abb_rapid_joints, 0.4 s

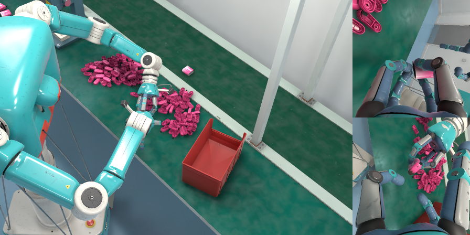R joints 60 31 -60 97 80 -56 69, 438 39 159, 1 67 -74, 100 -2 -1, 36, tips 0 -25 111, 93 0 112, 0 25 111, -96 0 108. L joints 33 41 -39 91 -79 63 -22, 440 123 88, -5 -82 -57, 69 -44 57, 10, tips 0 17 122, 6 0 117, 0 -6 118, -19 0 123. Torso joints 449. Camera 539 -938 1376, 1 64 -77, 100 2 3
T_ROB_R: MoveAbsJ [60.3,30.6,-60.2,96.6,80.5,-56.4,69.0], vmax, fine, tool0;
T_ROB_R: g_MoveTo 36.4;
T_ROB_R: Set_thumb [0.0,-24.9,111.5];
T_ROB_R: Set_index [92.7,0.0,111.6];
T_ROB_R: Set_middle [0.0,24.9,111.0];
T_ROB_R: Set_ring [-96.0,0.0,108.4];
T_ROB_L: MoveAbsJ [32.6,41.4,-39.0,90.7,-79.1,62.7,-22.1], vmax, fine, tool0;
T_ROB_L: g_MoveTo 9.6;
T_ROB_L: Set_thumb [0.0,16.8,121.6];
T_ROB_L: Set_index [6.3,0.0,116.9];
T_ROB_L: Set_middle [0.0,-6.3,117.6];
T_ROB_L: Set_ring [-19.1,0.0,122.8];
Set_torso [449.2];

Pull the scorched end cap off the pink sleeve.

T_ROB_R: MoveAbsJ [60.7,24.4,-62.4,90.7,77.6,-54.4,67.4], vmax, fine, tool0;
T_ROB_R: Set_thumb [0.0,-24.8,110.8];
T_ROB_R: Set_index [94.9,0.0,109.5];
T_ROB_R: Set_middle [0.0,25.0,110.9];
T_ROB_R: Set_ring [-96.3,0.0,108.1];
T_ROB_L: g_MoveTo 0.0;
T_ROB_L: Set_thumb [0.0,6.3,116.3];
T_ROB_L: Set_index [1.0,0.0,113.8];
T_ROB_L: Set_middle [0.0,0.3,114.1];
T_ROB_L: Set_ring [1.0,0.0,112.0];
